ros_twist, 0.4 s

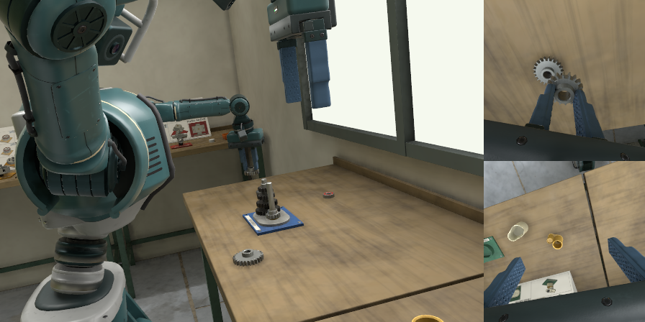R 354 -325 376, 0 0 -100, 0 100 0, 110. L 398 561 103, 6 13 -99, -90 43 0, 25. Base. Camera 195 -880 420, 12 97 -20, 98 -15 -14

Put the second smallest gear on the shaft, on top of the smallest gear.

right_twist: {linear: {x: 0.000, y: 0.000, z: 0.000}, angular: {x: 0.00, y: 0.00, z: 0.00}}
right_gripper: {position: 0.110}
left_twist: {linear: {x: -0.001, y: -0.216, z: 0.087}, angular: {x: 0.01, y: 0.00, z: 0.03}}
left_gripper: {position: 0.000}
cmd_vel: {linear: {x: 0.000, y: 0.000}, angular: {z: 0.000}}
